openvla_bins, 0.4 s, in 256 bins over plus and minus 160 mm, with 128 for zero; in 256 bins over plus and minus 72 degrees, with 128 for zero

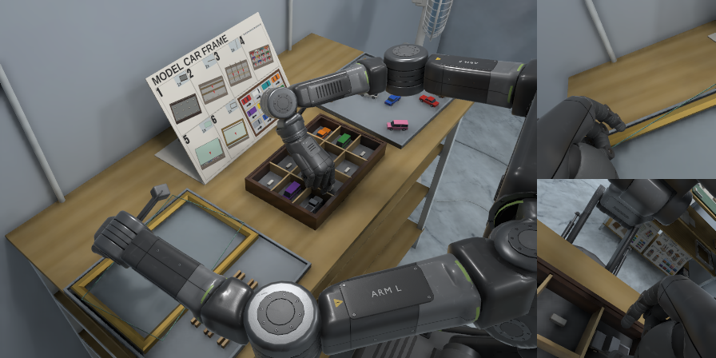R 112 15 1107, 1 72 69, 75 45 -48, 15, tips 15 26 124, 15 69 125, 7 44 65, -10 41 58, -22 41 52. L -270 138 959, 19 49 85, 82 39 -41, 55, tips 15 1 124, 15 -94 125, 6 -44 74, -10 -40 66, -22 -39 60. Base. Camera 868, -1 -71 -71

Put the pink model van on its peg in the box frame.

163 76 174 128 144 144 39 128 128 128 128 128 128 128 128 131 128 127 133 129 127 131 128 128 128 128 128 128 145 128 128 128 128 128 128 128 128 128 128 128 128 128 128 128 128 128 128
